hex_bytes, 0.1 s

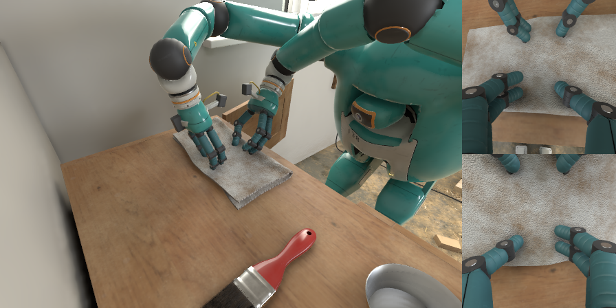R -51 340 476, 25 97 7, 56 -9 -82, 40, tips 0 -29 145, 12 28 147, -12 28 146. L 30 337 529, -46 74 -50, -56 20 81, 40, tips 0 29 145, 12 -28 147, -12 -28 146. Camera 1163, 0 57 82, 100 0 0

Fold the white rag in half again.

7FD7FE809800800800AE08008008008008008008008008007F580380B800800800ACF800800800800800800800800800
